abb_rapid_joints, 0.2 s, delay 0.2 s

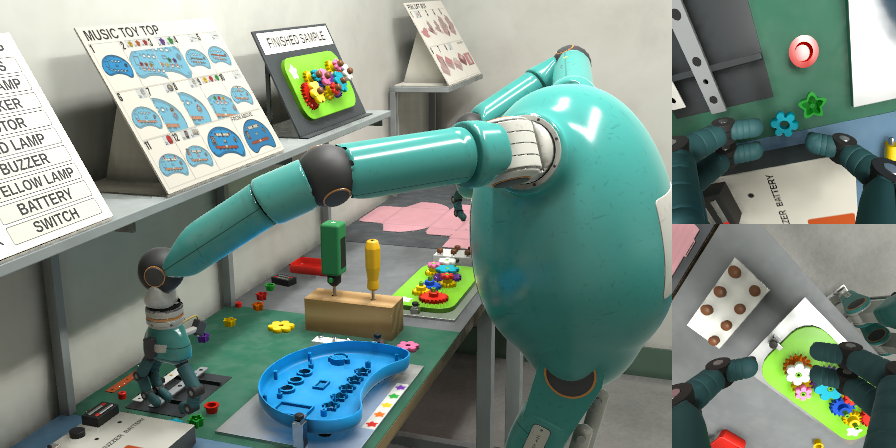R joints 79 102 -92 136 86 -64 -90, 282 -359 122, 0 0 -100, -77 64 0, 43, tips 0 -31 130, 12 29 131, -12 30 131. L joints 78 73 -114 50 -51 58 148, 463 603 34, 0 0 -100, -98 21 0, 35, tips 0 27 130, 12 -25 131, -12 -25 131. Torso joints 485. Base. Camera -385 1658 677, 44 -86 -25, -89 -45 -3
T_ROB_R: MoveAbsJ [79.2,102.5,-91.6,135.7,85.8,-64.3,-89.7], vmax, fine, tool0;
T_ROB_R: g_MoveTo 43.4;
T_ROB_R: Set_thumb [0.0,-31.0,129.8];
T_ROB_R: Set_index [11.5,29.5,130.9];
T_ROB_R: Set_middle [-11.5,29.6,130.6];
T_ROB_L: MoveAbsJ [78.4,73.2,-113.7,49.9,-50.6,57.5,148.4], vmax, fine, tool0;
T_ROB_L: g_MoveTo 35.1;
T_ROB_L: Set_thumb [0.0,26.9,130.0];
T_ROB_L: Set_index [11.5,-25.2,130.8];
T_ROB_L: Set_middle [-11.5,-25.5,131.0];
Set_torso [484.7];
Set_base [0.0,0.0,0.0];

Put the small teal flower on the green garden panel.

T_ROB_R: g_MoveTo 43.7;
T_ROB_R: Set_thumb [0.0,-30.8,129.3];
T_ROB_R: Set_index [11.5,28.9,130.8];
T_ROB_R: Set_middle [-11.5,29.3,130.6];
T_ROB_L: MoveAbsJ [74.9,70.6,-112.6,46.7,-49.2,56.1,146.6], vmax, fine, tool0;
T_ROB_L: Set_thumb [0.0,26.3,129.5];
T_ROB_L: Set_index [11.5,-24.8,130.8];
T_ROB_L: Set_middle [-11.5,-26.0,130.9];
